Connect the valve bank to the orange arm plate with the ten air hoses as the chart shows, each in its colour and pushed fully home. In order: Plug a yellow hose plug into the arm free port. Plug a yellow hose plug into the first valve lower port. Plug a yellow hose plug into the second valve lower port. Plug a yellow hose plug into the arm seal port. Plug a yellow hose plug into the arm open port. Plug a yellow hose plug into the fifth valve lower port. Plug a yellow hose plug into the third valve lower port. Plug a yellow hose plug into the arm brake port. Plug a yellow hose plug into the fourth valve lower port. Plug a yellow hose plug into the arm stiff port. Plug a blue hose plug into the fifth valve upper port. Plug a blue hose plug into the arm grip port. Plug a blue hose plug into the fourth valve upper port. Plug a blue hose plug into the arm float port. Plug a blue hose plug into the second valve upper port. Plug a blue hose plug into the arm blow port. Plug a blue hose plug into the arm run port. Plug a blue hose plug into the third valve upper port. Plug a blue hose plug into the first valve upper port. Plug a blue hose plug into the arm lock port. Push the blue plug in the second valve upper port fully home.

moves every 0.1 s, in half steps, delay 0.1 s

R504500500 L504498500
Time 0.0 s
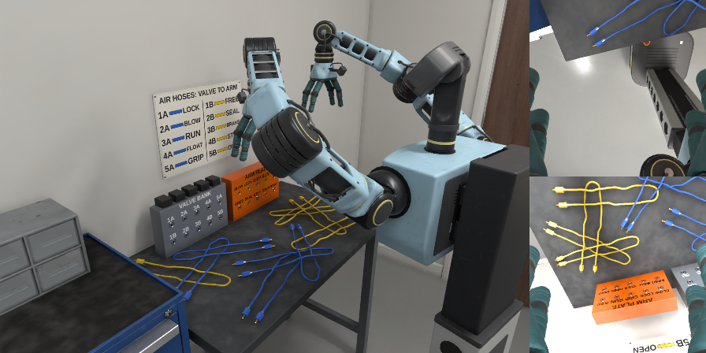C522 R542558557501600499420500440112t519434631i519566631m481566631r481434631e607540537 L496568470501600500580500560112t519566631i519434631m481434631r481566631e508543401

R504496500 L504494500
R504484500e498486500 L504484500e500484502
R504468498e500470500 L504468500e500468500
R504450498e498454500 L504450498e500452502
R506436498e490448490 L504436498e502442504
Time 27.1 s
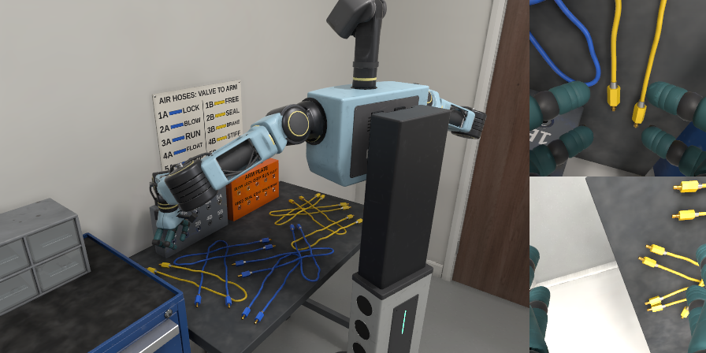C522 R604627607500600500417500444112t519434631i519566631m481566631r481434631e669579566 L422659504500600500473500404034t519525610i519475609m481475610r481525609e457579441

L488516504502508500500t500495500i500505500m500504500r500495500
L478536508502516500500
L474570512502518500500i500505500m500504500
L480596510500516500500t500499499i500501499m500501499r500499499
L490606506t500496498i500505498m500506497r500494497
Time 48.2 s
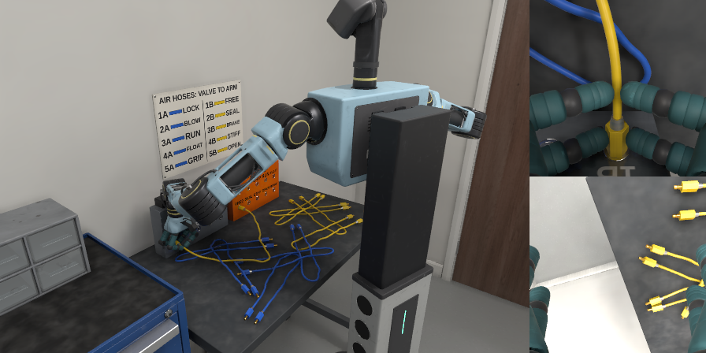C522 R604627607500600500417500444112t519434631i519566631m481566631r481434631e669579567 L422672522497600502437499423011t519514609i519487609m481484608r481516608e459596456

L504488496t500511500m500491501
L510474492r500505501
L522452486t500502500
L538438481500502498500
L560434489498506496500
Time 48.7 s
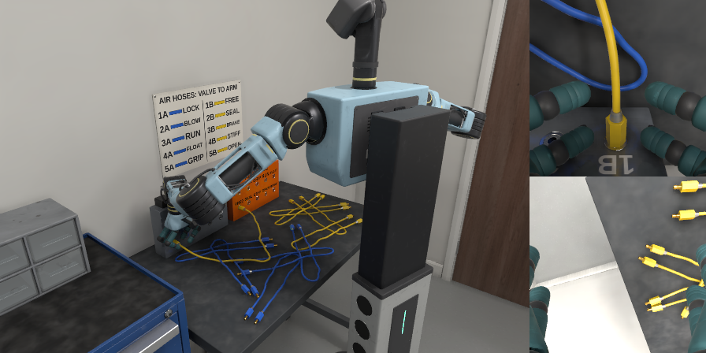C522 R604627607500600500417500444112t519434631i519566631m481566631r481434631e669579566 L424666520496600502436499423033t519525609i519475609m481475609r481525610e458593452

L582442501498512496500
L600456523498520496500
L615470542498526498500
L621480554498530498500
L625484558498532498500
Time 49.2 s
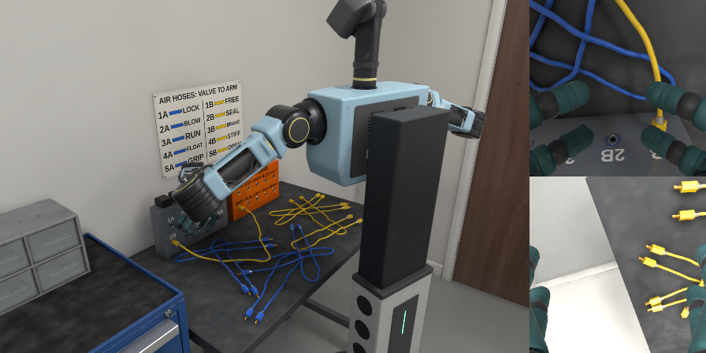C522 R604627607501600500417500444112t519434631i519566631m481566631r481434631e669579567 L443658525498600501427499432034t519525609i519475609m481475609r481525610e458591450

L627486560500532498500
L629486560500532498500
L629484562500532498500e527558566
L629484562500530498500
L625486562500530498500
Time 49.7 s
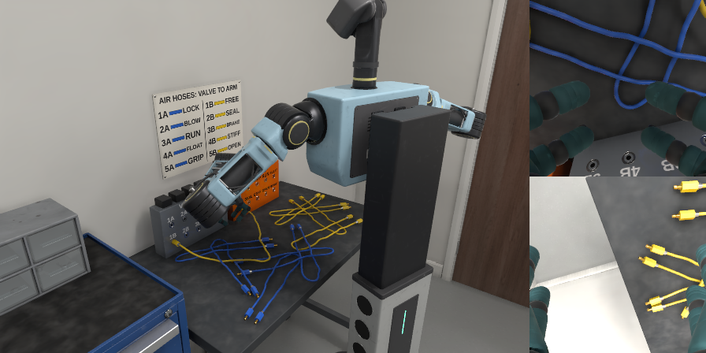C522 R604627607501600500417500444112t519434631i519566631m481566631r481434631e669579566 L468655538499600501414499449034t519525609i519475609m481475609r481525610e462602462

L615488558500528498500
L593490549500524498500
L570494535500518498500
L542496519
hold
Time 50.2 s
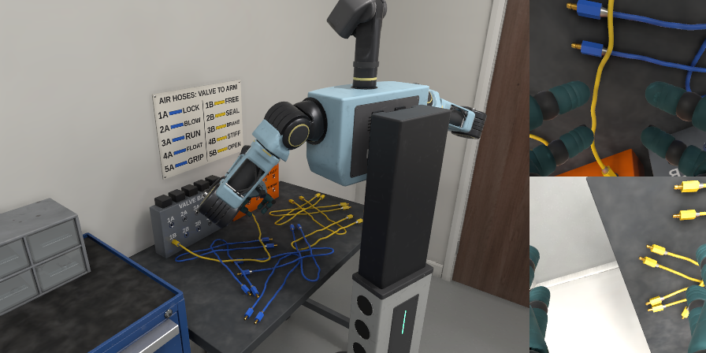C522 R604627607500600500417500444112t519434631i519566631m481566631r481434631e669579566 L486653548499600500407499463034t519525609i519475609m481475609r481525610e467608474

hold
hold
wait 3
L498500496
hold
hold
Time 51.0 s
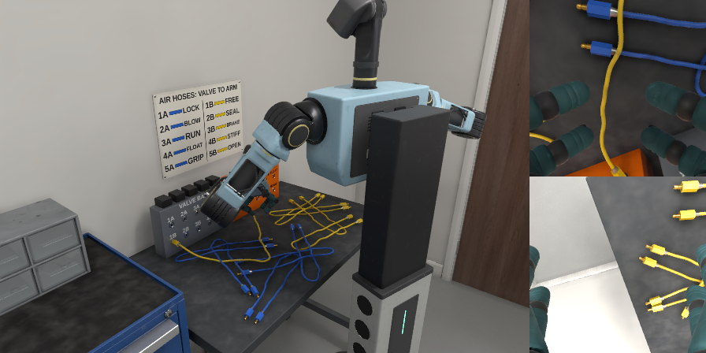C522 R604627607500600500417500444112t519434631i519566631m481566631r481434631e669579566 L487653548500600500407500463034t519525609i519475609m481475609r481525610e467608475

hold
L500500498
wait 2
B499496497
B495485489
B491471480
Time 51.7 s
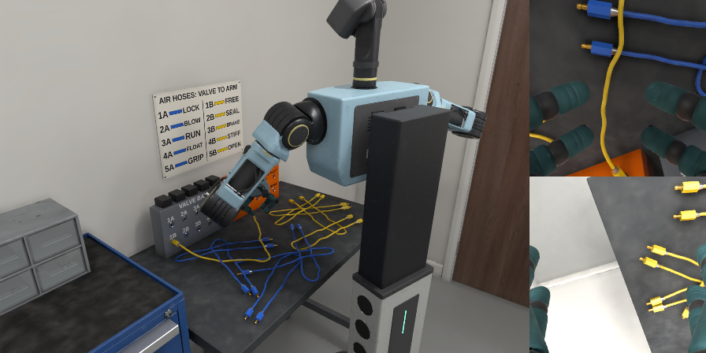C522 R607627607501600500416501445112t519434631i519566631m481566631r481434631e672579566 L489654549501600500406501465034t519525609i519475609m481475609r481525610e470608477

B487460473
B486457470
B487462473
B492473481
hold
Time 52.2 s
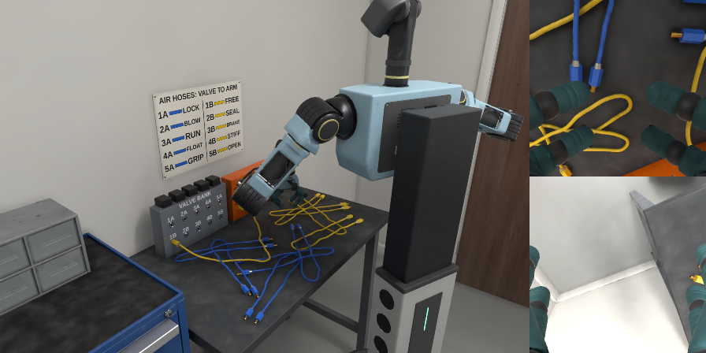C522 R640628609499600499411499454112t519434631i519566631m481566631r481434631e698579561 L517653562499600500404499474034t519525609i519475609m481475609r481525610e488608491

hold
hold
hold
hold
hold
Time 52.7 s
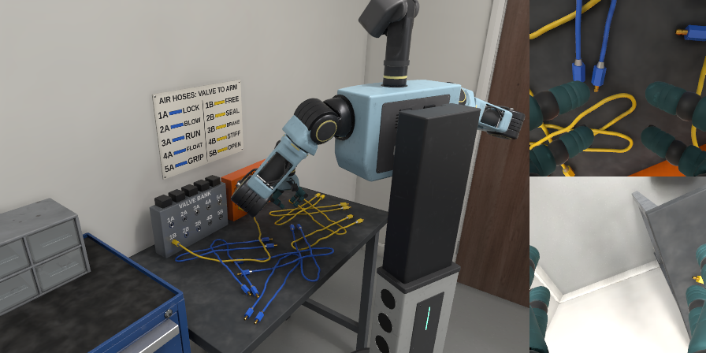C522 R638627608501600499411500454112t519434631i519566631m481566631r481434631e698579561 L515654562500600500404500474034t519525609i519475609m481475609r481525610e488609491

hold
hold
hold
hold
hold
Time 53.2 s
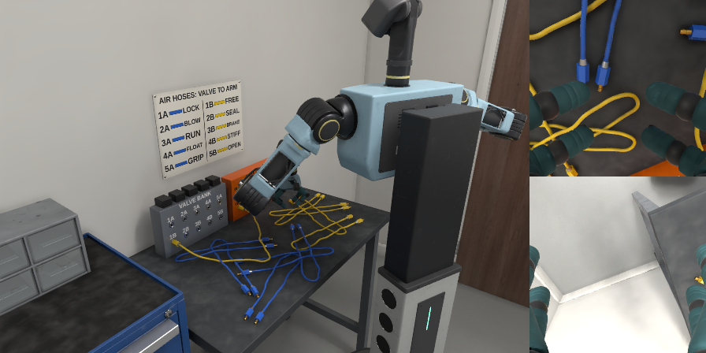C522 R638627608500600499411500454112t519434631i519566631m481566631r481434631e698579561 L515654562500600500404500474034t519525609i519475609m481475609r481525610e488608491

hold
L510504498500504500500
L522510498500510500500
L542518497500518502500
L556524497500524502500
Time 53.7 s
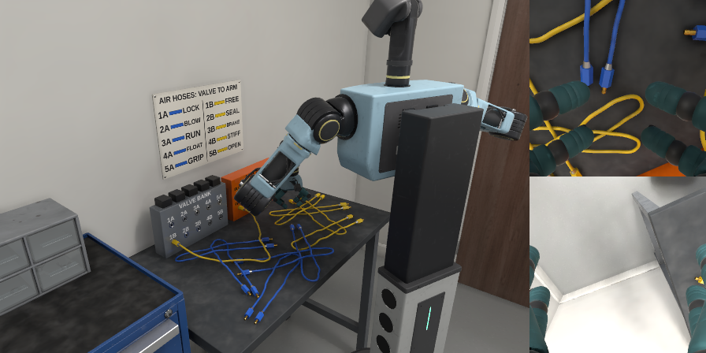C522 R638627608500600499411500454112t519434631i519566631m481566631r481434631e698579561 L518655562500600500402500478034t519525609i519475609m481475609r481525610e489609492

L558522497500524500500
L548518497500520500500
L530510498
L514506498502508500500
hold
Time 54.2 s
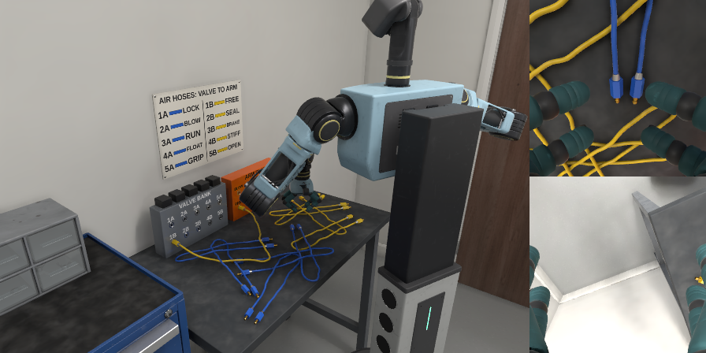C522 R638627608500600499411500454112t519434631i519566631m481566631r481434631e698579561 L527658562499600500400499490034t519525609i519475609m481475609r481525610e492611495

hold
L500498498500500498500
hold
hold
L500500498
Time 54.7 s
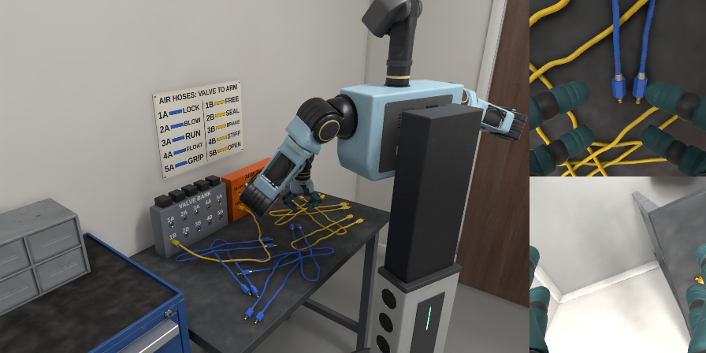C522 R638627608500600499411500454112t519434631i519566631m481566631r481434631e698579561 L527658562500600500400500491034t519525609i519475609m481475609r481525610e492611495

L500510500498498500500t500495500i500505500m500505500r500496500
L500528502494496500500
L500552504488492498500t500495500i500505500r500496500
L498576506484490498500t500498499i500502499m500502499r500497499
L498588506484490498500t500495497i500508496m500508496r500491496
L498586504488492498500t500498499i500503499m500503499r500497499
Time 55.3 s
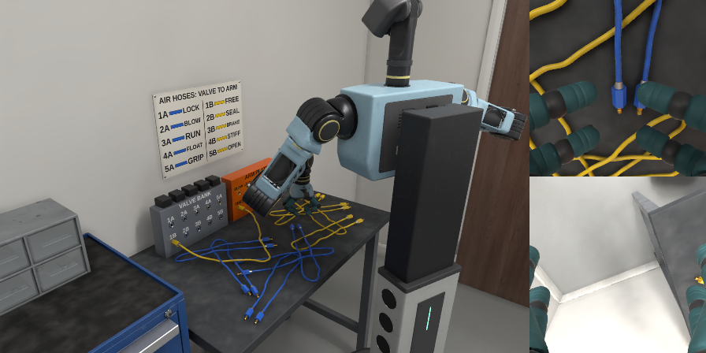C522 R638627608500600500411500454112t519434631i519566631m481566631r481434631e698579561 L527667563501600493401500487023t519519609i519480609m481480609r481520609e496613498

L500570502t500495497i500507496m500507496r500493496
L500552498t500501502i500498502m500499502r500502502
L498532498t500502502i500498502m500498502r500502502
L498516496
hold
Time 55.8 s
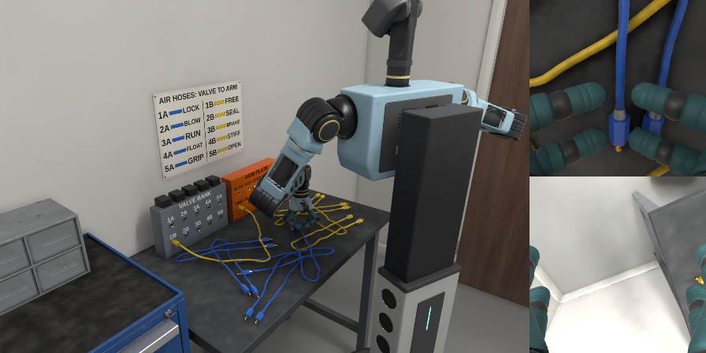C522 R638627608500600500411500454112t519434631i519566631m481566631r481434631e698579561 L527679564502599489401500484018t519517609i519483608m481483608r481517609e498614499

hold
hold
L498500496t500506500i500494500m500494500r500506500
L496500494t500510503i500489503m500489503r500511503
L496502494
L496502494i500494503m500494503r500507503
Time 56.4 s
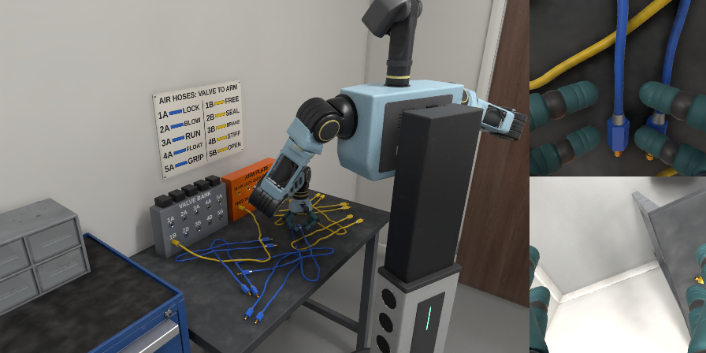C522 R638627608500600499411500454112t519434631i519566631m481566631r481434631e698579561 L527680563502599489401500484033t519525611i519476610m481476610r481524610e498614499

L492506494r500504502
L490506494i500499501
L496506496
L504504498
L508502500
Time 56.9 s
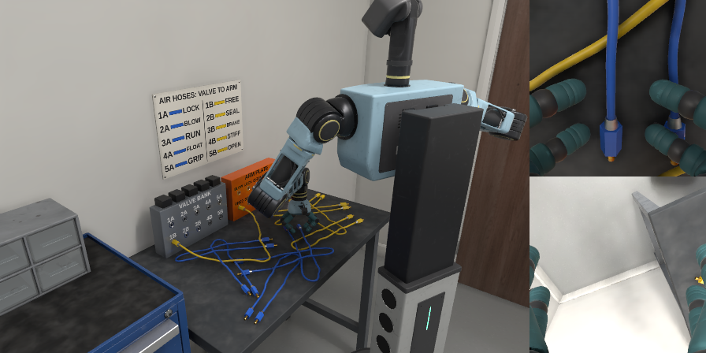C522 R638627608500600499411500454112t519434631i519566631m481566631r481434631e698579561 L526681563502599489401500484040t519528612i519472612m481472612r481528613e498614498

hold
Lr500500499
hold
hold
hold
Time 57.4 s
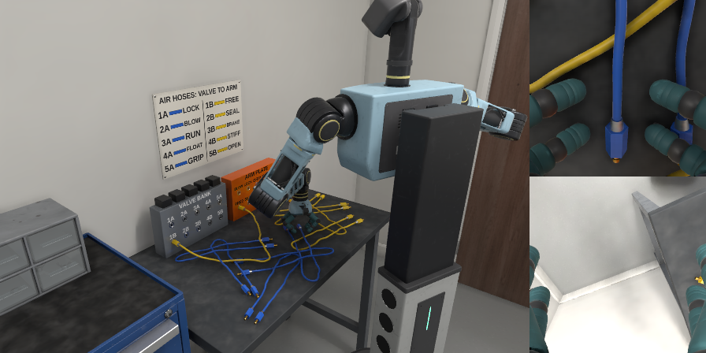C522 R638627608500600499411500454112t519434631i519566631m481566631r481434631e698579561 L527681563502599489401500484040t519528612i519472612m481472612r481528612e498614498

Lt500492497i500508497m500509497r500492497
Lt500496499i500506498m500506498r500494498
Lt500499498i500501498m500501498r500498498
Lt500497499i500501498m500502498r500496499
L498500498498502500500t500495497i500507496m500507496r500494497
L498502498496502500500t500490494i500514492m500514492r500488493
L500504500496502500500t500498498i500504498m500503498r500497498
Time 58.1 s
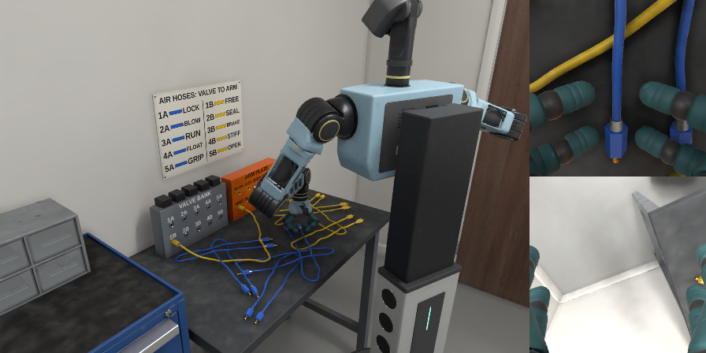C522 R638627608500600499411500454112t519434631i519566631m481566631r481434631e698579561 L526681563502599488401500484020t519518607i519482607m481483607r481517607e498614499

L500502500t500501502i500498502m500498502r500502502
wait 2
Lt500501500m500498501r500502501
Lt500495500i500505501m500504501r500495501
Li500505500r500495500
Lt500495500i500505500m500505500r500495500
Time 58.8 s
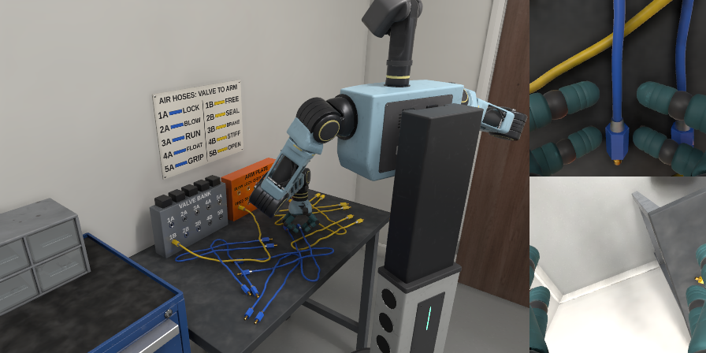C522 R638627608500600499411500454112t519434631i519566631m481566631r481434631e698579561 L526682563501599487401499485018t519517609i519483609m481482609r481517609e499614500

Lt500495500i500505500m500505500r500495500
Lt500495500i500505500m500500499r500499500
Lt500495500i500505500m500500499r500500499
Lt500495500i500505500m500500499
Lt500495500i500505500r500500499
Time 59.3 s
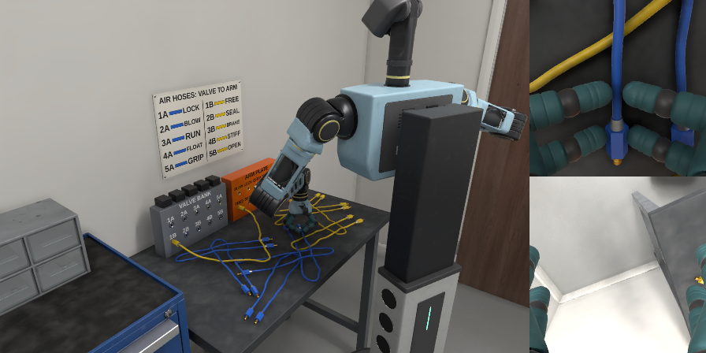C522 R638627608500600499411500454112t519434631i519566631m481566631r481434631e698579561 L526681563501599487401500485002t519509609i519490609m481484609r481515609e499614500

Lt500495500i500505500
Lt500494499i500506499
Lt500496496i500506495m500505497r500495497
Lt500496496m500506497r500494497
hold
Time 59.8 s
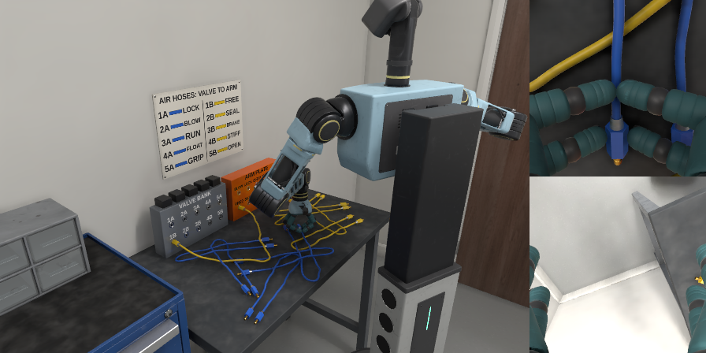C522 R638627608500600499411500454112t519434631i519566631m481566631r481434631e698579561 L526681563501599487401499485000t519507611i519491611m481486609r481514608e499614500

Li500506496
hold
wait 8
L500492498
L500484496
L500470496
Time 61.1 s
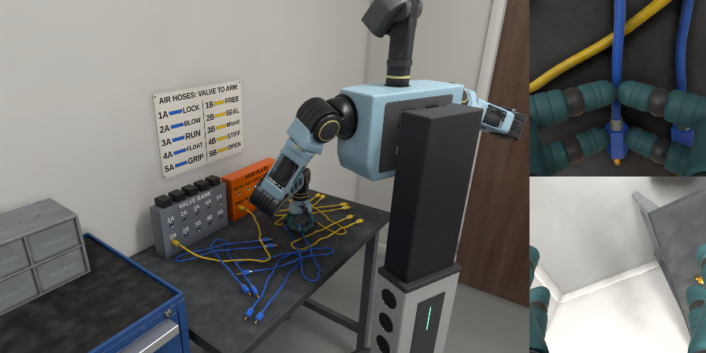C522 R638627608500600499411500454112t519434631i519566631m481566631r481434631e698579561 L527681563501599487401500485000t519507610i519491610m481487608r481513608e498614500

L500456496
L498442496
L498434496
L498440496
L500454498
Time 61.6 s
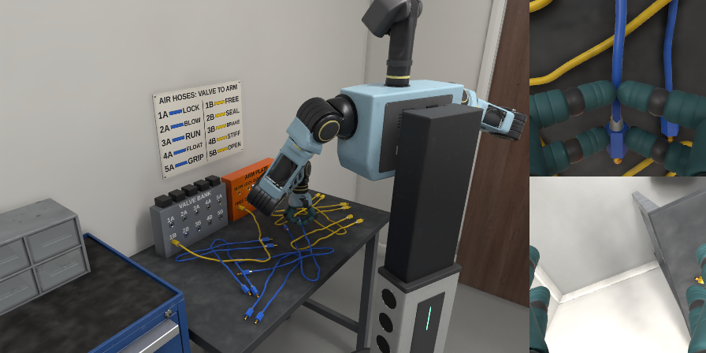C522 R638627608500600499411500454112t519434631i519566631m481566631r481434631e698579561 L526671563501599488401500485000t519507610i519491610m481487608r481513608e496613499

L500472498498500500500
hold
hold
hold
hold
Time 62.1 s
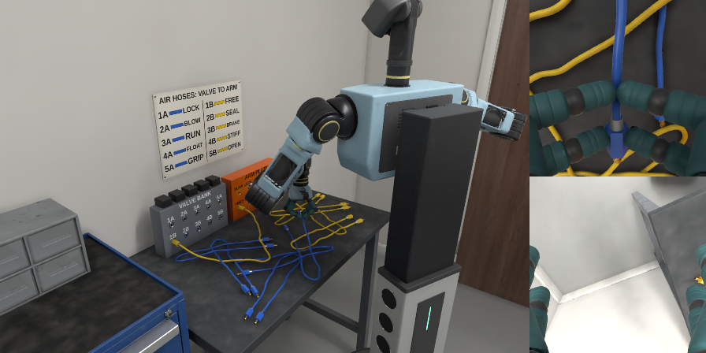C522 R638627608500600499411500454112t519434631i519566631m481566631r481434631e698579561 L527667563501599487401499485000t519507610i519491610m481487608r481513608e495613500

L516502494502510500500
L536508490506522500500
L568514483512538500500
L596518477516552500500
L614522472518564498500
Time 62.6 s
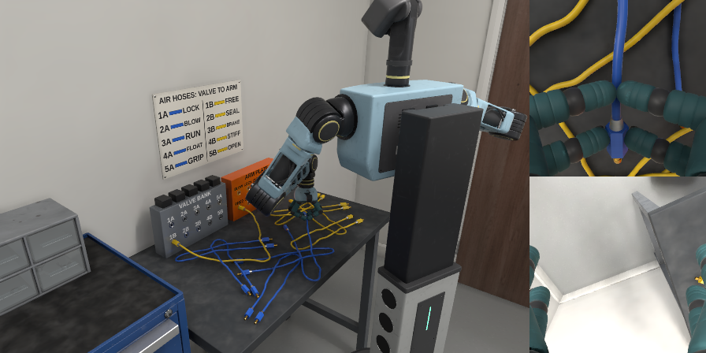C522 R638627608500600499411500454112t519434631i519566631m481566631r481434631e698579561 L535669561499600492400499502000t519507610i519491610m481487608r481513608e497614500

L622526466516568496500
L619530456512572496500
L615532446508574496500
L607534441504572496500
L595536441502568498500
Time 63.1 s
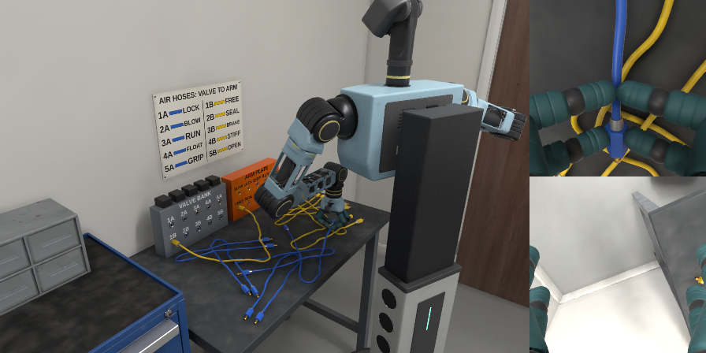C522 R639627608500600499411500454112t519434631i519566631m481566631r481434631e698579561 L559675554499600500413499549000t519507610i519491610m481487608r481512608e503617502

L573536453500552498500
L548538465500536498500
L526532480
L512526490
hold
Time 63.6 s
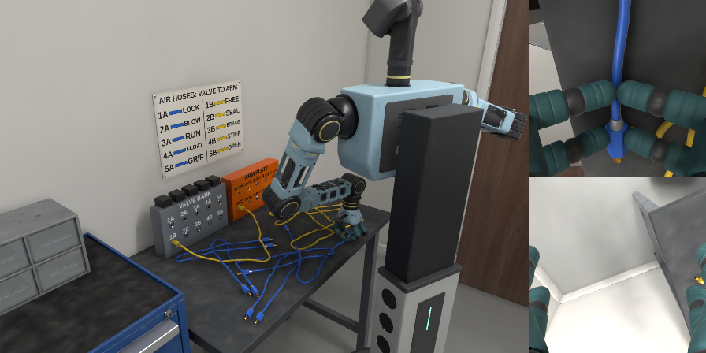C522 R638627608500600499411500454112t519434631i519566631m481566631r481434631e698579561 L569682548500600500428500569000t519507610i519491610m481487608r481512608e508618503

hold
L500502498
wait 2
Lt500498498i500504497m500502499r500498499
Lt500506499i500496498m500497500r500504500
Lt500514499i500487499m500490501r500510501
L498500498t500516500i500484500m500489502r500512502
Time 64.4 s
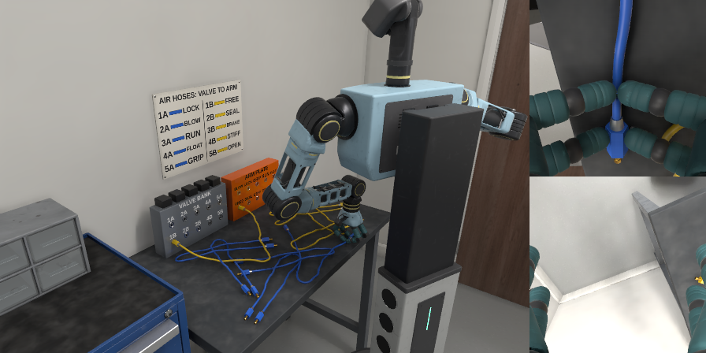C522 R638627608500600499411500454112t519434631i519566631m481566631r481434631e698579561 L569682548500600500428500569004t519510609i519490609m481486608r481514608e508618503

L498484498t500512500m500491501r500510501
L500464500e500500498
L500436504500502500500r500502500
L502416514
L503412540500506500500
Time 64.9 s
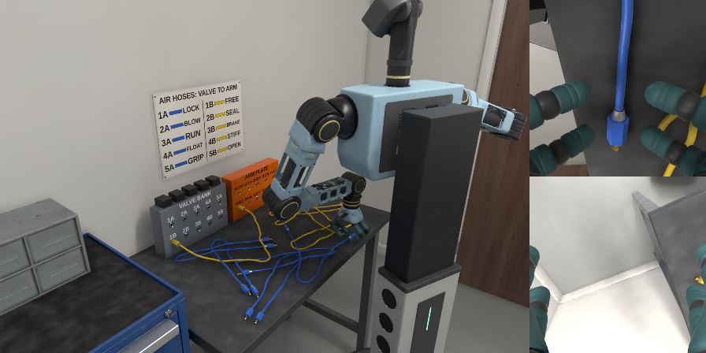C522 R638627608500600499411500454112t519434631i519566631m481566631r481434631e698579561 L569676548500600500428500569033t519525609i519475610m481475609r481525610e507618503

L503422572500510500500
L505440604500514502500
L508456628500516502500
L510464636502518500500
L510466634502516500500
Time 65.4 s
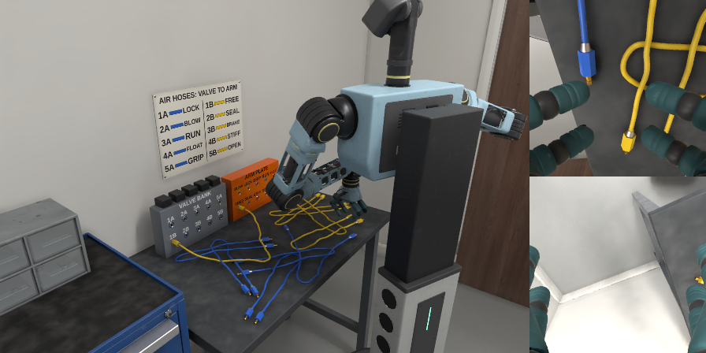C522 R639627608500600499411500454112t519434631i519566631m481566631r481434631e698579561 L570663566500600500433500575034t519525609i519475610m481475609r481525610e513614519

L508472610502514498500
L505480580502510500500
L503488546
hold
hold
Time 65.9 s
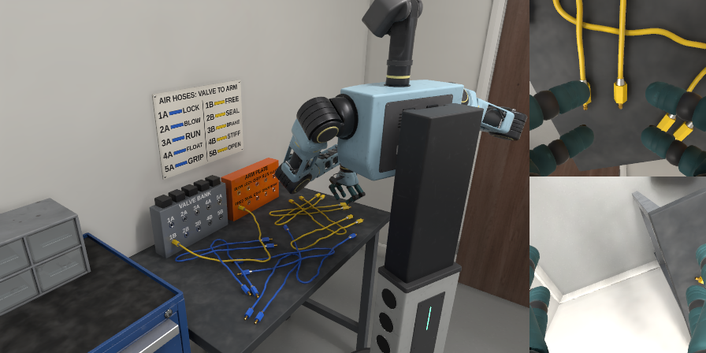C522 R638627608500600499411500454112t519434631i519566631m481566631r481434631e698579561 L572659584500600500440500580034t519525609i519475610m481475609r481525609e518608530

hold
hold
L500522500t500496500i500504500m500504500r500496500
L504548500500498498500
L506582502500496498500t500499500i500501500m500501500r500499500
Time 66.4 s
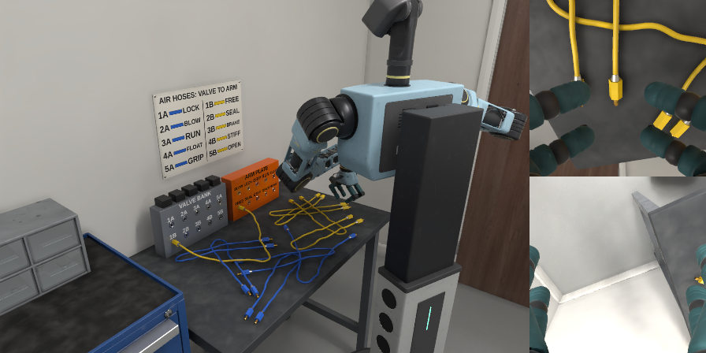C522 R638627608500600499411500454112t519434631i519566631m481566631r481434631e698579561 L572662585500600500439500580029t519522609i519477610m481477609r481523609e519609530

L508600502t500497498i500505497m500505497r500495497
L504600500502496500500t500499500i500501500m500501500r500499500
L502586498i500501500m500501500r500499500
L500566496
L502548496
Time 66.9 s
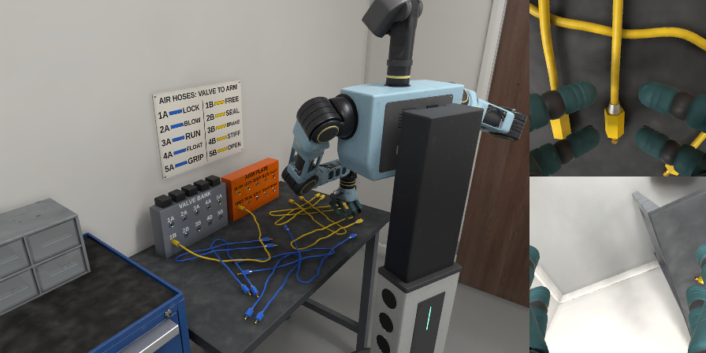C522 R638627608500600499411500454112t519434631i519566631m481566631r481434631e698579561 L573681586500600500438500578025t519521609i519479609m481479609r481521609e524611528

hold
L500514496
hold
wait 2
Lt500495500i500505500m500505500r500495500
hold
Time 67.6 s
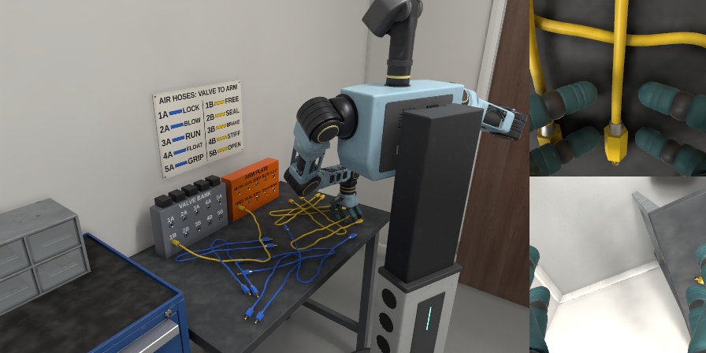C522 R638627608500600499411500454112t519434631i519566631m481566631r481434631e698579561 L573683586500600501438499578025t519520609i519480609m481480609r481521609e525611528

Lt500495500r500495500
L498502498t500495501i500504501m500504501r500495501
Lt500496501i500504501m500504501r500496501
Lt500496501i500504501m500500501r500500501
Lt500495500i500505500m500499500r500501500
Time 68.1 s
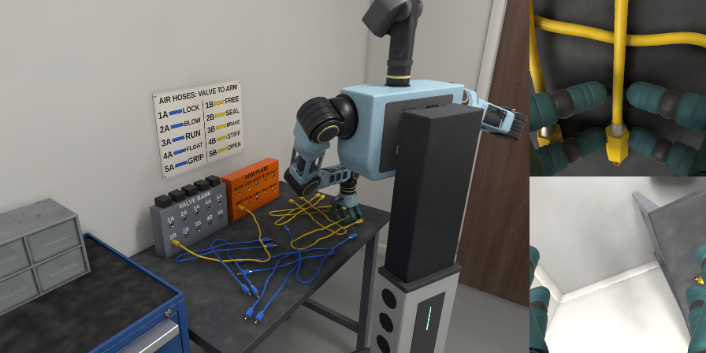C522 R638627608500600500411500454112t519434631i519566631m481566631r481434631e698579561 L573683586500600501438499578009t519512609i519487609m481485609r481514609e525611528

Lt500495500i500505500
Lt500495500i500505500
Lt500499500i500501500
Lt500495496i500507495m500508495r500492495
Lt500491492i500514489m500515490r500485490
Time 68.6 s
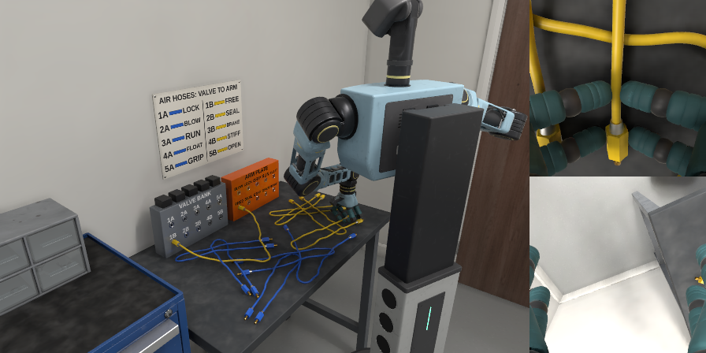C522 R638627608500600499411500454112t519434631i519566631m481566631r481434631e698579561 L573683586500600501438499578003t519509609i519489609m481485609r481514609e525611528

L498498496t500488489i500518484m500518485r500482485
L498490496t500488490m500516487r500484487
L500476494i500517485m500516487
L500460494r500485488
L500446496
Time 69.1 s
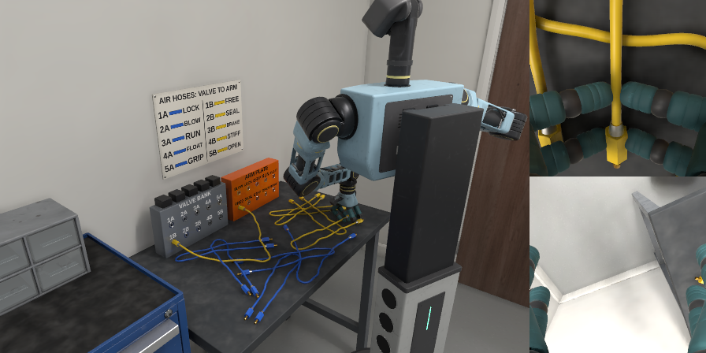C522 R638627608500600499411500454112t519434631i519566631m481566631r481434631e698579561 L573681585500600501438499578002t519508609i519490608m481487608r481511607e524611528

L500436498
L500436498
L500446498
L500462496
hold
